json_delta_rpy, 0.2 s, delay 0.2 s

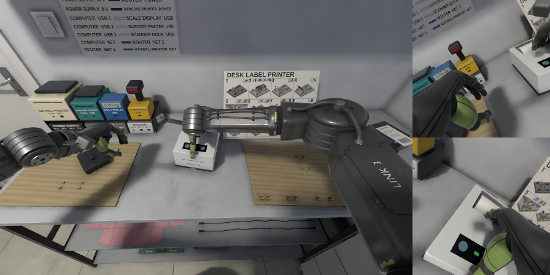R 564 39 916, 3 7 -100, 98 -17 2, 96, tips 15 -19 120, 21 112 121, 5 108 125, -12 111 120, -29 104 102. L 488 285 973, 23 -26 -94, -96 8 -26, 29, tips 15 -25 124, 23 -69 126, 6 -69 125, -10 -40 66, -22 -39 60. Base. Head 0 43. Camera 106 2 1380, 72 0 -69, 0 -100 0

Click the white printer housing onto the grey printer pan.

{"right": {"position": {"x": 1.1, "y": 1.0, "z": -0.8}, "rotation": {"roll": -1.0, "pitch": 0.3, "yaw": 0.0}, "thumb": {"thumb_x": 1.1, "thumb_y": -0.6, "thumb_z": 0.7}, "index": {"index_x": -0.6, "index_y": -1.0, "index_z": -0.5}}, "left": {"grip": 0.31}}
